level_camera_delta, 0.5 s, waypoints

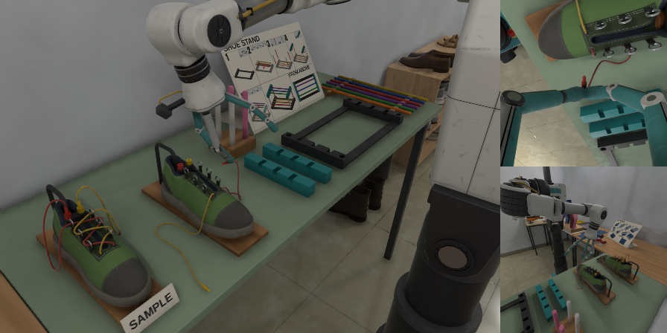R -39 440 716, 28 95 15, 0 -16 99, 70, tips 0 -4 199, 4 4 198, -99 57 192. Camera 1419, 0 54 84, 100 -1 0

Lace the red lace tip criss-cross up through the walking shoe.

R490529499504498494496t500505499i494493497m500500500
